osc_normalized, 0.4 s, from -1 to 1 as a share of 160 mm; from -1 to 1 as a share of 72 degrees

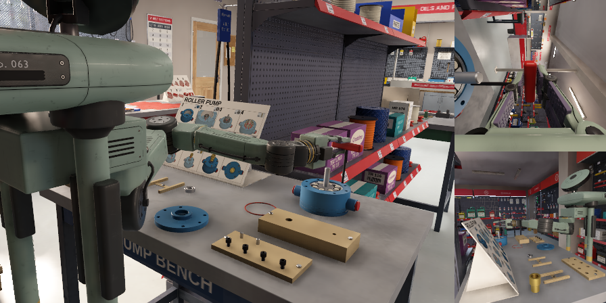R 815 -224 188, 97 -24 0, 0 0 100, 21. Base. Camera -161 -561 399, 78 58 -24, 61 -79 3

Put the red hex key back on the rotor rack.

[-0.015, -0.081, 0.007, 0.000, 0.001, -0.023, 1.00, 0.000, 0.000, 0.000]
